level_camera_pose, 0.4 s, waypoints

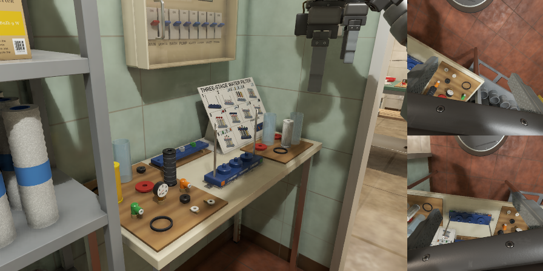R 365 58 765, 0 100 0, -35 0 -94, 110. L 207 83 543, 0 100 0, -34 0 -94, 110. Base. Camera 481, 0 34 94, 100 -1 0
R591514441500600500465500406110 L552521386500600500466500406110 B500500500

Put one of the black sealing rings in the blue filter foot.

R591515442500600500465500406110 B493501376
